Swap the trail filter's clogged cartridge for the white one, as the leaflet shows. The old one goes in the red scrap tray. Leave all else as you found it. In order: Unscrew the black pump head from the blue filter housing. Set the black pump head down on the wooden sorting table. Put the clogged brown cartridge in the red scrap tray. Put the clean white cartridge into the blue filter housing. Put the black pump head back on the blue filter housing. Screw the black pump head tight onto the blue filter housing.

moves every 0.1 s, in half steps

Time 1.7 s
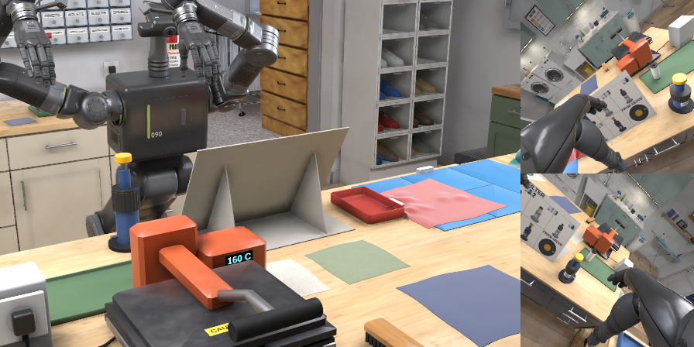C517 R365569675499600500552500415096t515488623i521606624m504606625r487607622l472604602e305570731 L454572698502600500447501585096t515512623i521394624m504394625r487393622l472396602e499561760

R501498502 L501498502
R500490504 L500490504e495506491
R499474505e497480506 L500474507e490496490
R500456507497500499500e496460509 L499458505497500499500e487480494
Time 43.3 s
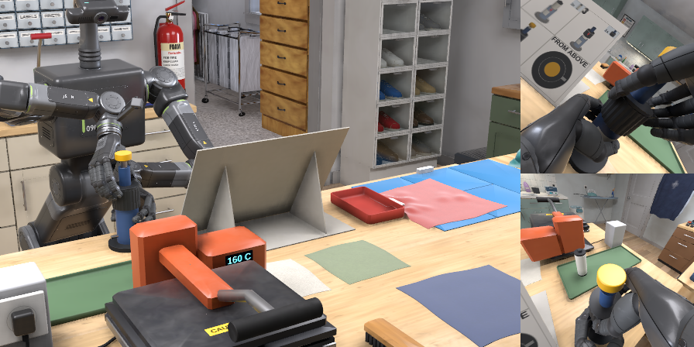C517 R416632649546587485468501405060t515509625i521584626m504585625r488581621l472583609e331573652 L415650648470530409405501532045t515482624i522423625m504420625r488419622l473423609e458652756

R499498494500386500500t502538492i499482498m500490498e347538507
R500498493499398498500t502539490i500478497m501486498r500499500l500499500e377530515
R500498493501412497500m501485498r500496500l500496500
R501498495502422499500e446504515
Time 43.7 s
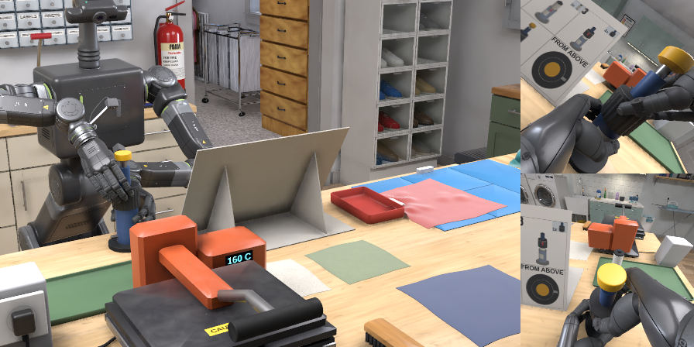C517 R416632649545587519537501407058t516512625i522584625m504585625r488580622l472582609e307578654 L415650648470530409405501531045t515482624i522423625m504420625r488419622l473423609e458652756

R504498495502428499500
R504498495500436500500t501536491i498479497m500486498r500496499
R504498495499440498500t501533492i498481497
R504498495500440500500t500531494i499482498m500488499e512546484
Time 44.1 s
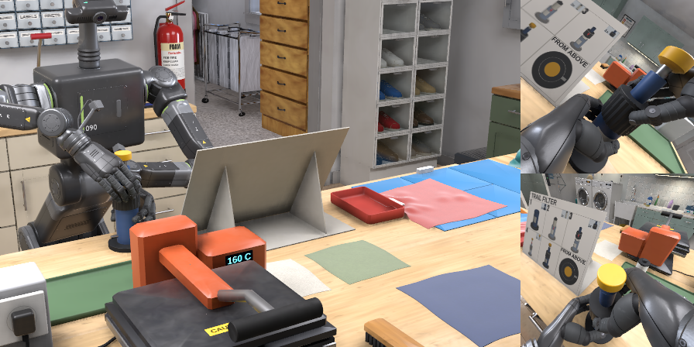C517 R416632649534587535571501429058t516511625i521583625m504584625r487579621l472579609e304580655 L415650648470530409405501531045t515482624i522423625m504420625r488419622l473423609e458652756

R506498494502434499500t500530494i499483498e524562482 Ll499503500
R507498496503424501500t499529495i500485499m501490499r500498500e547560478
R508498498502418499500t499528495e572542477
R509498500502404499500t498527495i499486498e604530477
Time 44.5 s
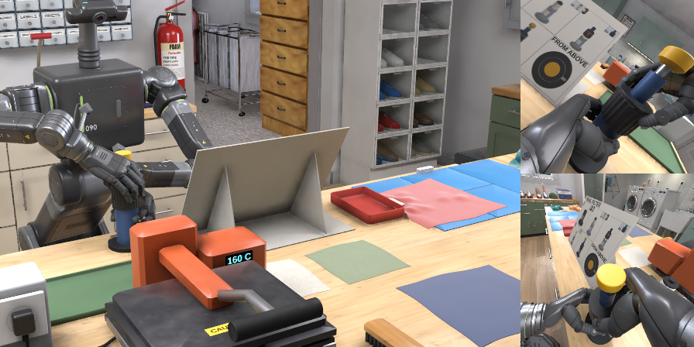C517 R416631649511587547597501476058t517510625i522583626m504584625r487578621l472579609e312590651 L415650648471530409405501531045t515482624i522423625m504420625r488419622l473424609e458652756

R512498500500392500500i499486498
R513498502501382502500t498530494i499484498
R512498505501380502500t498532494m500489498r501498500
R508498507503406501500i499483498
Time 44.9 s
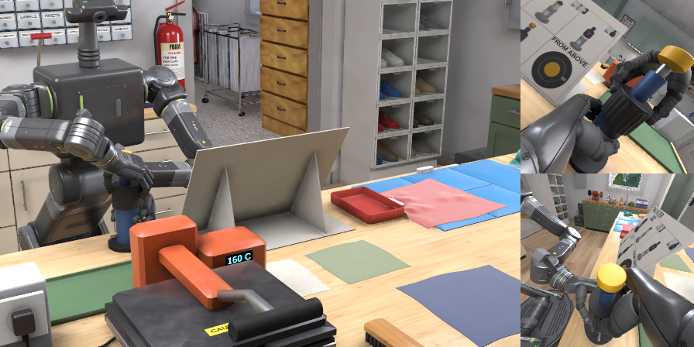C517 R416631649476587542587500548058t517510624i522583625m504584626r487578621l472579609e341594650 L415650648471530409405501531045t516482624i522423625m504420625r488419622l473424609e458652756

R506496506501440502500
R502498503501466502500
R502498503499474503500t497532493
R502498503499476503500
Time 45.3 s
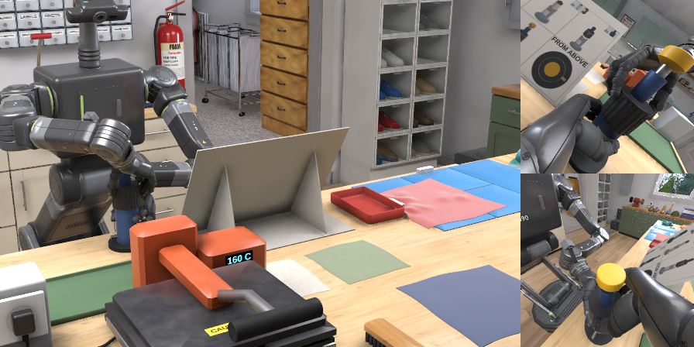C517 R416631650464587534568500573058t517510624i522583625m504584625r488578621l472579609e355594653 L415650648470530409405501531044t515482624i522423625m504420625r488419622l473424609e458652756

R503496505499476503500
R503496505501476502500e544490516
R505498504501476502500
R505498504498476501500e544474521 Lm501513497l501504500
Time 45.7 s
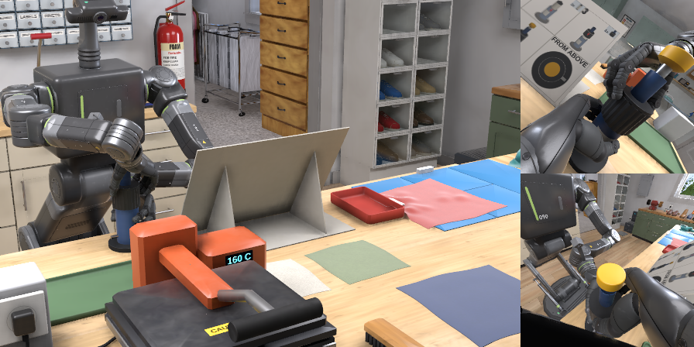C517 R416631650460587528557500582058t516511624i522583625m504584625r488578621l472579609e363593656 L415650648470530409405501531044t516481624i522423625m504420625r488419622l473424609e458652756

R504498507498476501500t497531494e546456524
R502498503498482501500e538458522
hold
hold
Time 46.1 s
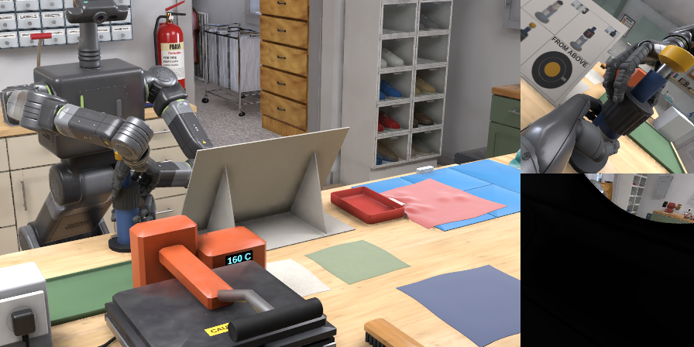C517 R416631650456587522545500589058t517511624i522583625m504584625r488578621l472579609e368586659 L415650648470530409405501532044t516482624i522423625m505420625r488419622l473424609e458652756

hold
R501498502500500500500t496530494i498484498m501489498
hold
hold
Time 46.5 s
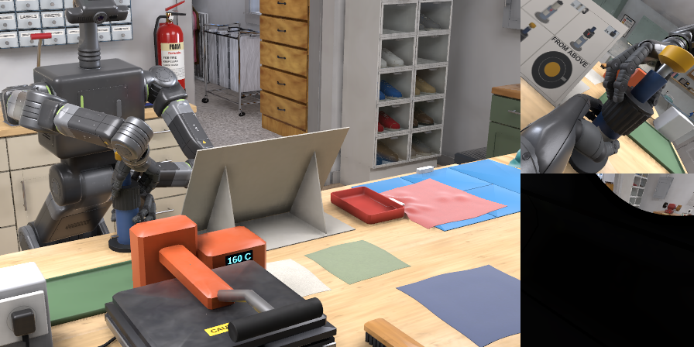C517 R416631650457587522545500589058t516511624i522584625m505584626r488578621l472579609e368586659 L416650648470530409405501531044t516482624i522423625m505420625r488419622l473424609e458652756

R501498502
Rt497524496i499487499m500491499
Rt498509500i500495500m500496500r500499500
R501498502499502503500t500499500i500501500m500501500r500501500
Rt500499500i500501500m500501500l500502500
R499498503499510503500t500498500i499501500m500502500r500502500l500503500
R498498501499544503500t499498500i499502500m500502500r500503500l500504500e434506469
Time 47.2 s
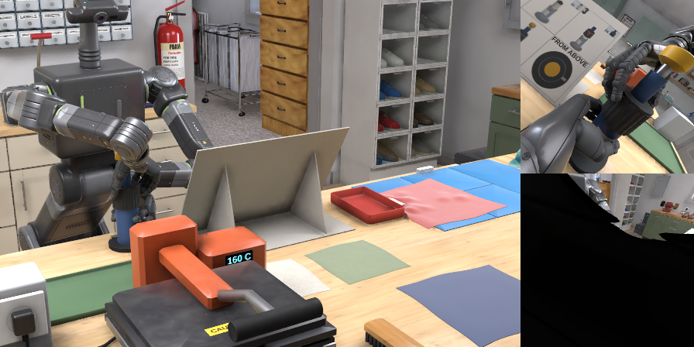C517 R416631650457587523547500588063t517508624i522586626m505586626r488579622l472581609e368586659 L416650648470530409405501531044t516482624i522423625m505421625r488419622l473424609e458652756

R495498499499586503500t499495500i499504500m500505500r500506500l500506500e361518446
R489498497500614500500t499490500i500509500m500509500r500513500l500512498e313526443
R487494498499624498500t499492500i500506500m500506500e304516462
R491492500501624497500t499496500i500503500m499502500e312500490
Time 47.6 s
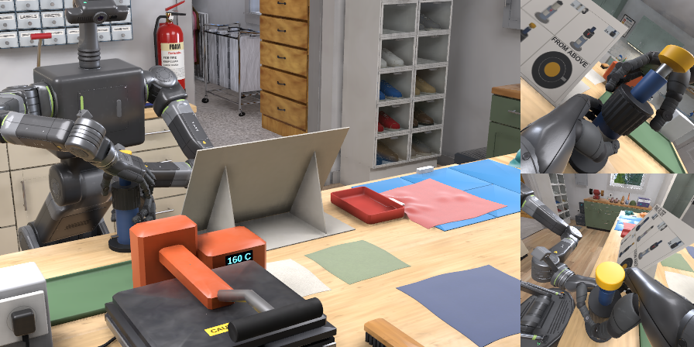C517 R416632649484587546595502531080t515499625i521593626m505594626r488592622l472593608e337589649 L415650648471530409405501531044t515482624i522423625m505421625r488419622l473424609e458652756

R492494502502622499500t500501500e335482509
R493498504502606499500t500502500
R494496506499588498500
R495498507499578498500
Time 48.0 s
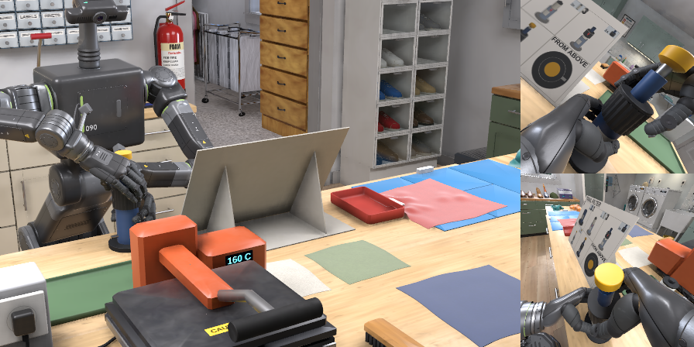C517 R416631649517587545593501463078t515501625i521593626m504593626r488593622l472594607e311585652 L415650648470530409405501531044t516482624i522423625m505421625r488419622l473424609e458652756

R495498507500570500500e457452522
R497496506502564499500
R498496508500558500500
R498498508500558500500e492484507
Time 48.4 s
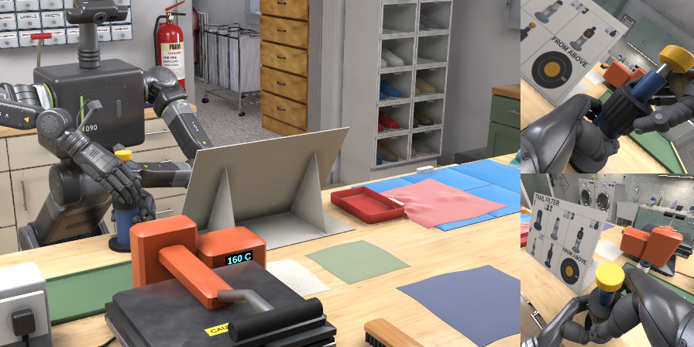C517 R416631649534587534570501428078t515501625i521593626m504593626r488593622l472594607e304576656 L415650648470530409405501532044t516482624i522423625m505421625r488419622l473424609e458652756

R498500508500560500500e498514497
R499500505500570500500e516524488
R499496505500578500500
R501494506499590498500 Lt500464488i498520495m499512496r501506500
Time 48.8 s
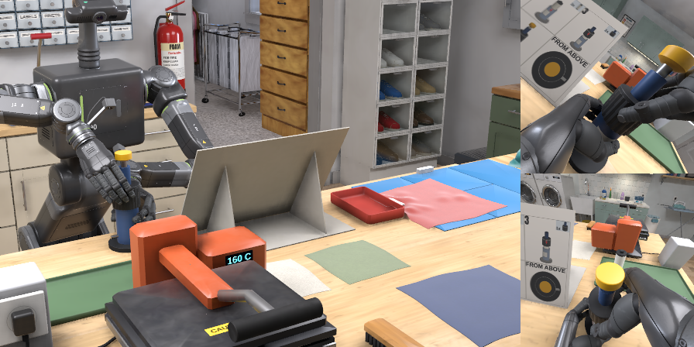C517 R415631649547587515528501404078t515501625i521593626m504593626r488593622l472594607e307578654 L415650648470530409405501531044t515482624i522423625m505421625r488419622l473424609e458652756

R502496508499604498500e617466486
R503498510498616501500e655456492
R504498511498622501500e675464504
R504498511498600501500e648484512
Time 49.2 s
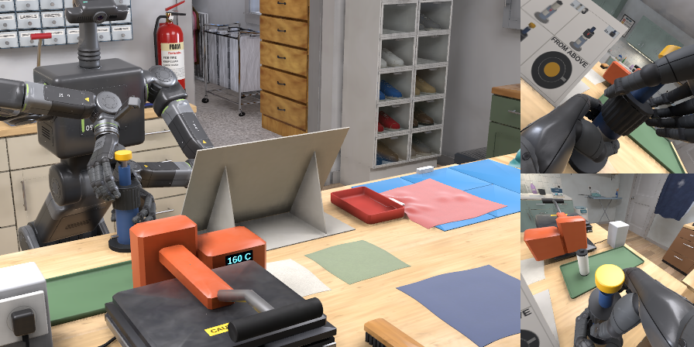C517 R416631649545587478454501411078t515501625i521593626m504593626r488593622l472594607e333571653 L415650648470530409405501532044t515482624i521424625m504421625r489420622l473424609e458652756

R502498508499558503500
hold
R497498502
hold
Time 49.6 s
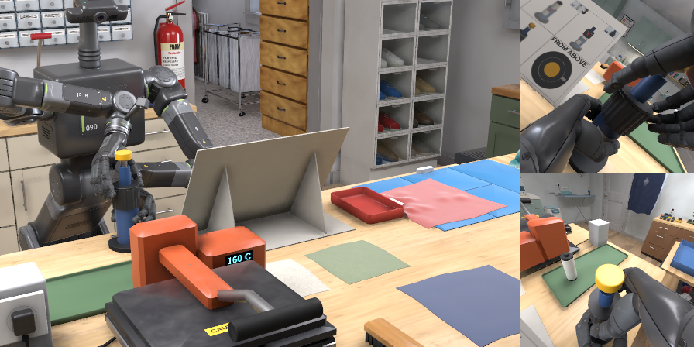C517 R415631649540587471440501420078t515501625i521593626m504593626r488593622l472594607e343570654 L415650648470530409405502532044t515482624i521424625m504421625r489420622l473424609e458652756

hold
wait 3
R502500503
hold
hold
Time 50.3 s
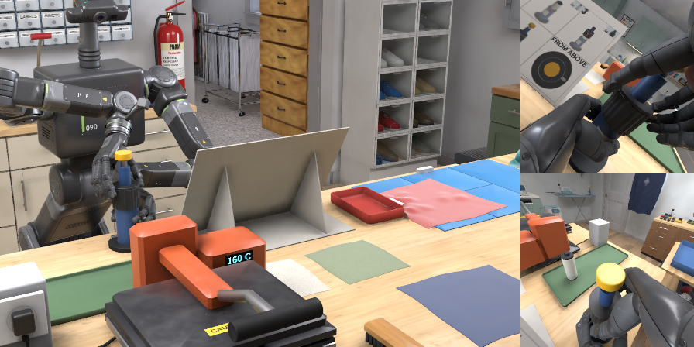C517 R416631649540587471441501419078t515501625i521593626m504593626r488593622l472594607e344571654 L415650648470530409405502532044t515482624i521424625m504421625r489420622l473424609e458652756

hold
R501496502t500502500i500499500m500498500r500498500l501493502
R501496502500498500500t500507500i500493500m500493500r500492500l501490502
R501496502500496500500t500511500i500489500m500489500r500488500
R499496503500486500500t500511500i500489500m500488500r500488500l500495500
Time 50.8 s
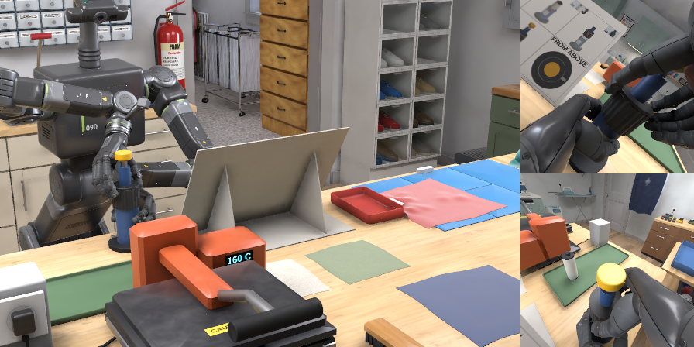C517 R416631649540587472441501419070t515504625i521589626m504589626r488588622l473586609e343571654 L415650648470530409405502532044t515482624i521424625m504421625r489420622l473424609e458652756

R499498498500450500500t500501500i499500500m500500499r500496500l499500500
R497498495500410500500t500508500i499497500m501499499e371516488
R496498493500388500500t501523497i499489499m501494498l500501500
R496498493499384498500t502537492i500481498m501490498e343538507
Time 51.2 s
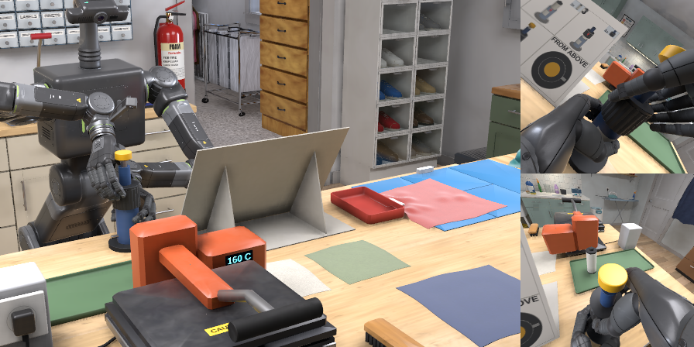C517 R416632649547588490478501402061t516510625i520585626m504586625r488582622l472585609e323574652 L415650648470530409405502532044t516482624i521424625m504421625r489420622l473424609e458652756

R499496494499398498500e379532514
R499496494499414498500t501539490i500478497m500485498r500498500l500497500e418516517
R501496495500424500500t501538490r500495500l500495500
R503496494502430499500 Lt501464488i500519496m500512497r499506499
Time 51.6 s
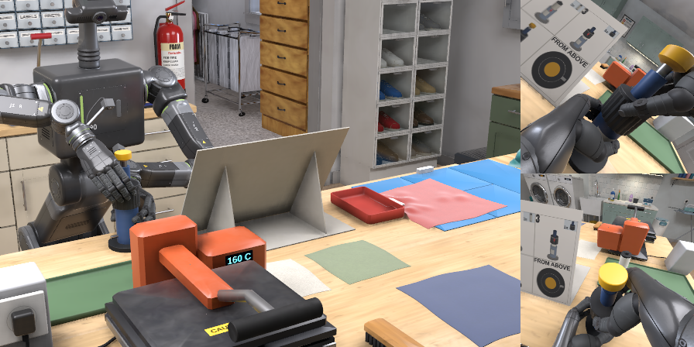C517 R416632650542588524548501413057t517512625i521584625m504585625r488581622l473582609e305578655 L415650648470530409405502532044t516482624i521424625m504421625r489420622l473424609e458652756

R503496494502436499500r500495499
R503496494501440497500t501536491i499479497
R506496494499442498500t500534492i499481497m500487498e509538488
R506496494500436500500t500532493i499483498r500497500e524556482 Le500502504
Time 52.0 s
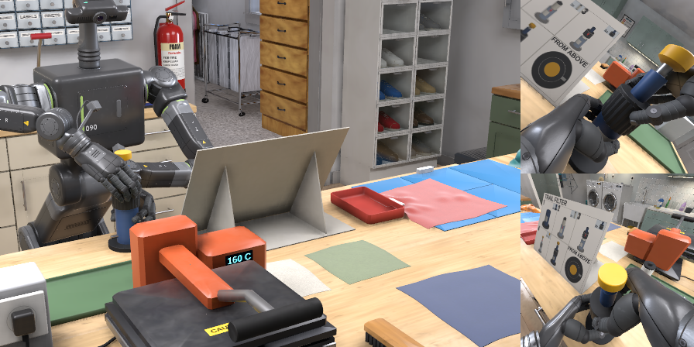C517 R416632650531587538577501436057t517511625i521583626m504584625r487579621l473579609e304582654 L415650648470530409405502531044t516482624i521424625m504421625r488420622l473424609e458652756

R507496496501426502500t499530494i499484498m501489499
R507496496502418499500t498528495i500486499m501490499r500498500
R509496500502406499500t497527495
R509496500503392501500
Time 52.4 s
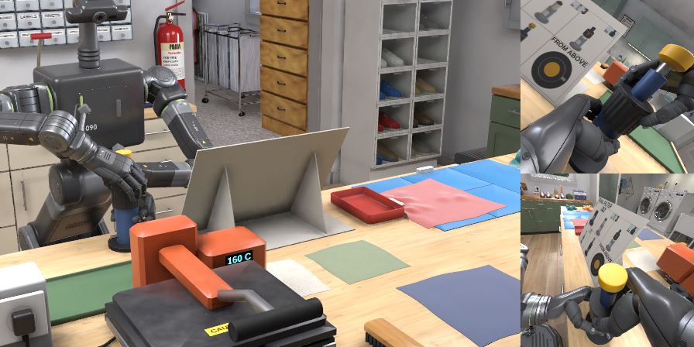C517 R416631650504588548599501490058t518511625i522583626m504584625r487578621l473579609e316591650 L415650648471530409405502531044t516481624i521424625m504421625r488420622l473424609e458652756

R513496502503382501500e666516493
R512496505503378501500t497531494i499484498m500489498r501498500e690506509
R510496506503404501500t497533493i499483498m500488498e657500521
R506496506503438501500i499482498r501497500e604500521
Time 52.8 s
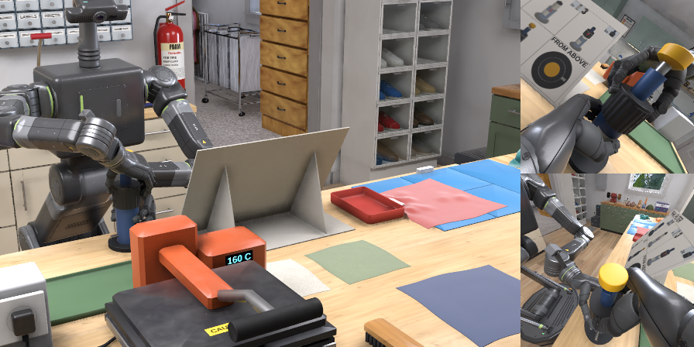C517 R417631650470587539580501560058t518511625i522583626m504584625r488579622l473579609e347593651 L415650648470530409405501531044t517481624i521424625m504421625r488420622l473424609e458652756

R503496505501466502500 Lt499464488
R502496503500476500500
R503496505500476500500
R504496507500476500500
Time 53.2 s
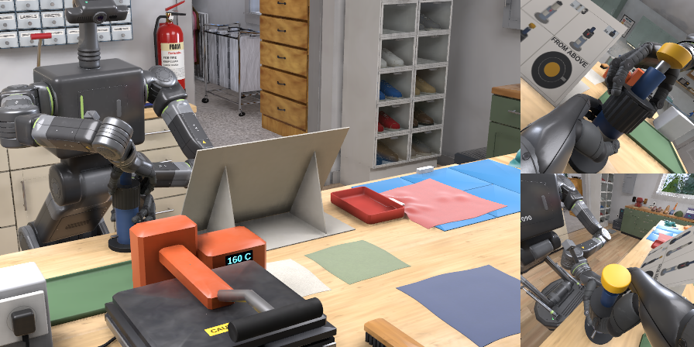C517 R416631650463587532566500575058t517511625i522583626m504584626r488579622l473579609e356593653 L415650648470530409405502531044t516481624i521424625m504421625r488420622l473424609e458652756

R506496506501478502500
R505496504501478502500
R503496505501476502500e544484521
R503498510501476502500e541470523
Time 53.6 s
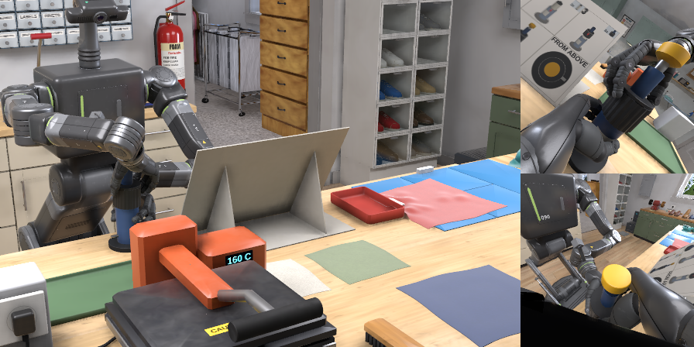C517 R416631650458587527554500584058t516511625i522583626m504585626r488579622l473579609e364592656 L415650648470530409405502532044t516481624i522424625m504421625r488420622l473424609e458652756

R504496507498478501500t498531494i498483498e543454526
R502492503498486501500e535462521
R501490502e517478513
Re507492505
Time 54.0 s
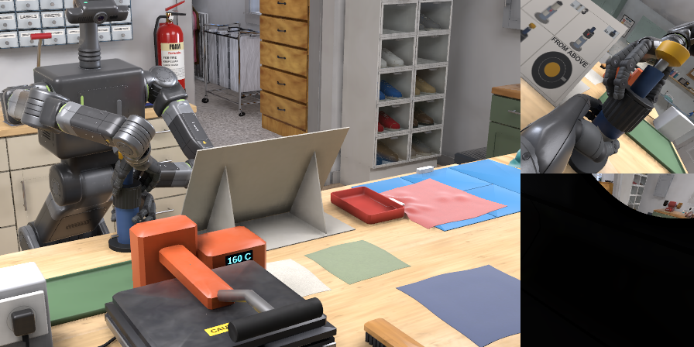C517 R416630650455587522545501589058t515511625i521583626m504585626r488579622l473579609e369585660 L415650648470530409405502532044t516481624i522424625m504421625r488420622l473424609e458652756

Rt500532493
R502494503
hold
hold
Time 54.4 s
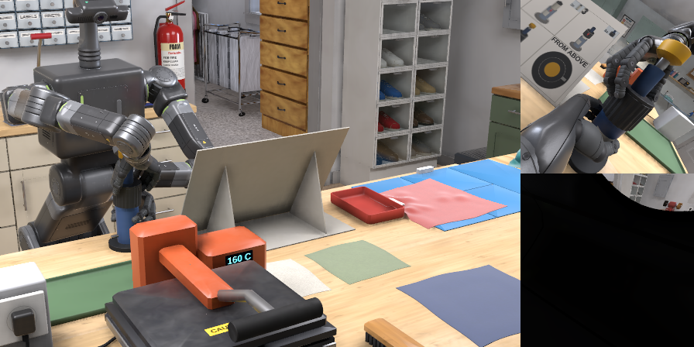C517 R417630650455587522545501589058t515511625i521583626m504585626r488579622l473579609e370585660 L415650648470530409405502532043t516481624i521424625m504421625r488420622l473424609e458652756

hold
hold
R498496504
hold
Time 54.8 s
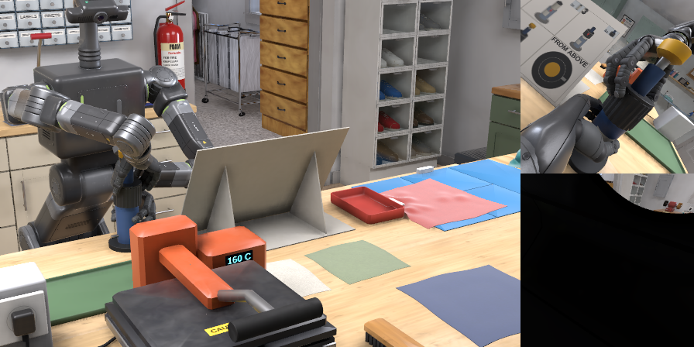C517 R416630650455587522545501589058t515511625i521583626m504585626r488579622l473579609e370584660 L415650648470530409405502532043t516481624i521424625m504421625r488420622l473424609e458652756

hold
R500496504t502532493
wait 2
R499484503500504500500
R497468502500512500500e481494490
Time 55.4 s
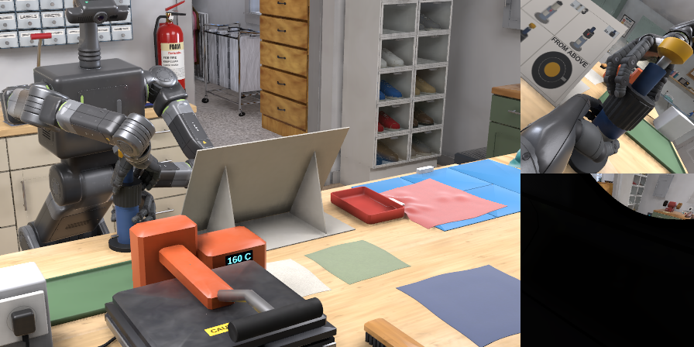C517 R417629650455587522545501589058t515511625i521583626m504585626r488579622l473579609e369584660 L415650648470530409405502532043t516481624i522424625m504421625r488420622l473424609e458652756

R496442500499526498500e459486480
R494426497499538498500e441476478
R483428491500554500500e412476472 Lt499464488m501511498r501506499
R472448484500566500500e385492464
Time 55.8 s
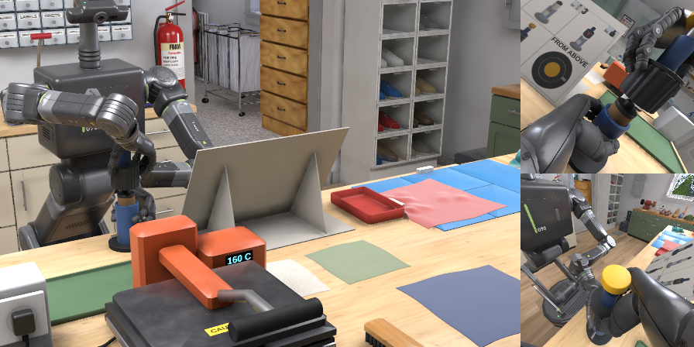C517 R416617649462587532566501576058t515511625i521583626m504585626r488579622l473579609e358580656 L415650648470530409405502532044t516481624i522424625m504421625r488420622l473424609e458652756

R459470477502574499500e362504464
R455486473502576499500e354516475
R453494474500576500500e355516488
R451498475500576500500t502531494
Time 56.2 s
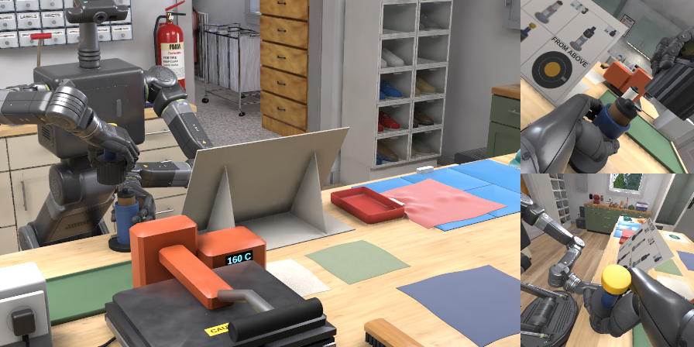C517 R409613645479587545592501540058t515511624i521583626m504585626r488579622l473579609e330582650 L415650648470530409405501531043t516481624i522424625m505421625r488420621l473424609e458652756

R452498477499574498500
R452500477499576498500
R453500478500574500500
R454504480500574500500
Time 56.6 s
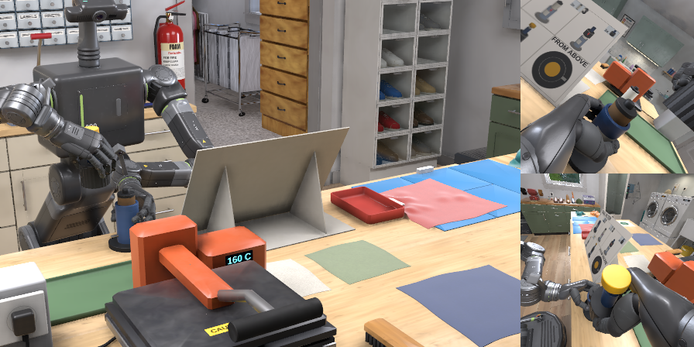C517 R400614639507587549599501484058t516511625i521583626m504584626r488579622l473579609e304583654 L415650648470530409405501532043t516481624i522424625m505421625r488420621l473424609e458651756

R454510480500574500500
R451518479500576500500
R451536479500576500500
R455554482500570500500
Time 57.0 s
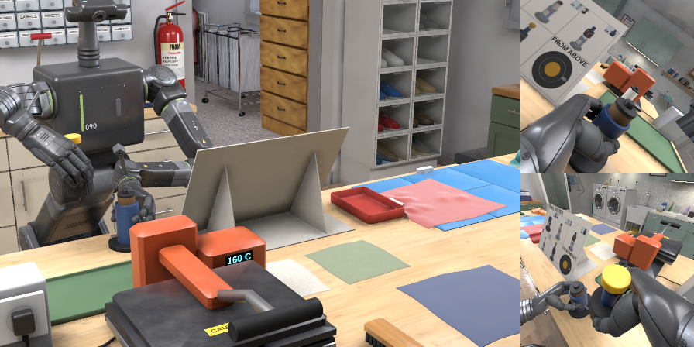C517 R392617635528587540582501442058t516511625i521583626m504584626r488579622l473579609e286587662 L415650648470530409405501532043t515481624i522424625m505421625r488420621l473424609e458651756

R467588487500554500500
R478618494500534500500
R488638500500516500500e490522506 Le500502500
R495634503500506500500
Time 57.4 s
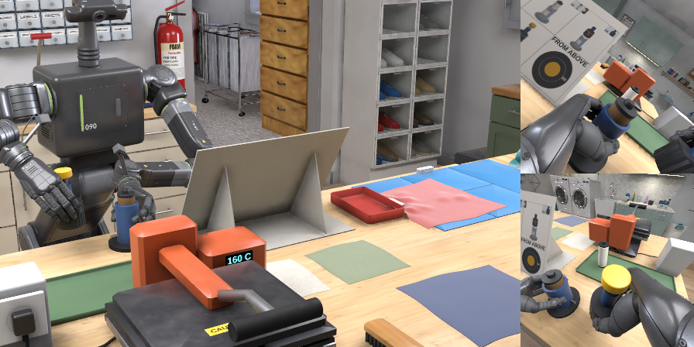C517 R386640632540587529558501419058t516511625i521583626m504584626r488579622l473579609e279592666 L415650648470530409405501532043t515481624i522424625m505421625r488420621l473423609e458651756

R499604503
R499566503
R501534502
R501516502
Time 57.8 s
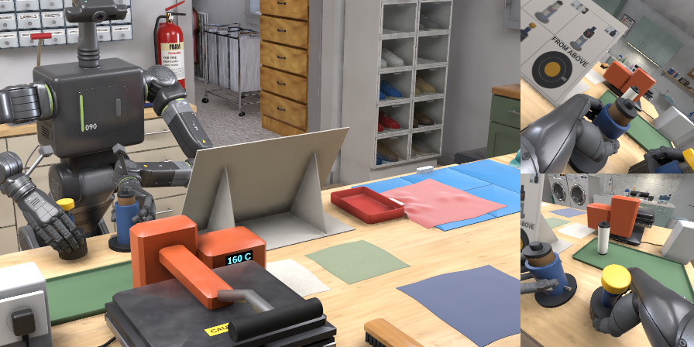C517 R386656632540587529558501419058t516511625i521583626m504584626r488579622l473579609e281595665 L415650648470530409405501532043t515481624i522424625m505421625r488420621l473423609e458651756

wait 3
Lt500481496i499510498m500506499r500503500l500502500
L501502502t499500500i500501500m500501500r500501500l500500501
L501500502t500501500i500499500m500499500r500499500l500499500
L501498502t500501500i500498500m500498500r500498500l500498500
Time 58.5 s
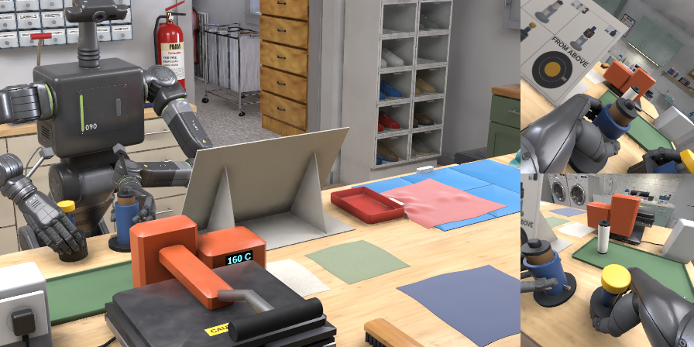C517 R386657632540587529558500419058t517511625i521583626m504584626r488579622l473579609e281595665 L415650648470530410405501532048t516484624i522423625m505420625r488419621l474422609e458651756

L499496503t500501500i500498500m500498500r500497500l500498499
Rt499532494 L499494503t500502500i500497500m500497500r500497500l500497500
R501498502 L499490503505502497500t499510500i500492500m500492500r500492500l500491500
L501486502513506490500t499514500i499487500m499487500r499487500l500490500
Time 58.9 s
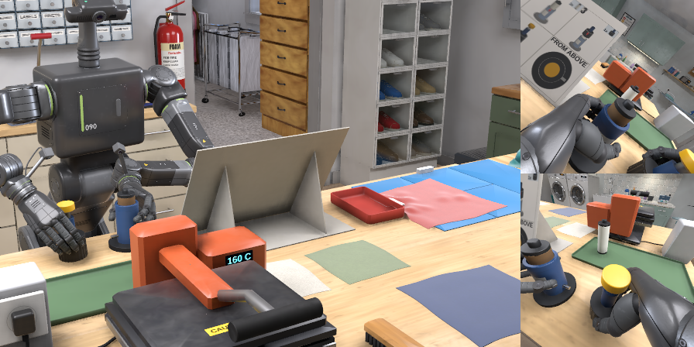C517 R386657631540587529558500418058t516511625i521583626m504584626r488579622l473579609e281595665 L415649648470533411405501532059t515489624i522417625m505414625r488413622l473415609e458651756

L502478499524512482500t499516500i499485500m499484500r499484500l500488498
L502474499535518473500m499490500r499490500
Rt500533493m500488497 L500468500542522469500m499497500r500497500l499495499e533426456
L501468502546524467500m500502500r500502500l499497499e529416449
